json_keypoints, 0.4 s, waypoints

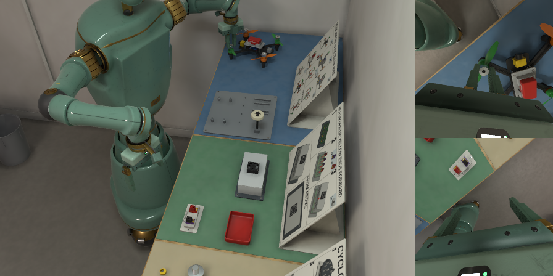R 539 -435 1067, 0 0 -100, 0 -100 0, 110. L 202 491 931, 0 1 -100, 42 91 1, 21. Base. Camera 1234 -983 2006, -46 56 -68, 80 60 -4
{"right": {"points": [538.9, -434.8, 1186.8, 538.8, -369.8, 1066.8, 538.8, -499.8, 1066.8]}, "left": {"points": [201.9, 490.3, 1051.4, 210.5, 509.5, 931.5, 193.2, 472.5, 931.3]}, "base": [0.0, 0.0, 0.000]}

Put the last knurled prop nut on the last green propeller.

{"right": {"points": [539.0, -434.7, 1186.3, 538.9, -369.6, 1066.4, 538.9, -499.6, 1066.3]}, "left": {"points": [201.9, 489.5, 1051.0, 213.6, 515.5, 931.2, 190.2, 464.9, 930.9]}, "base": [0.3, 0.3, 0.000]}
